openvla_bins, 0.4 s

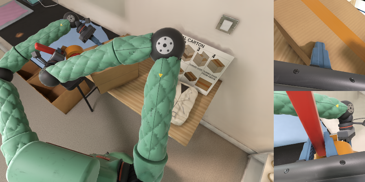R -423 -207 759, -24 -70 68, 69 -61 -38, 22. L -244 -308 940, 72 58 38, -41 80 -44, 0. Camera 1703, -2 -49 -87

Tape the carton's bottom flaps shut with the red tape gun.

123 120 91 118 109 135 1 129 128 128 128 128 128 0
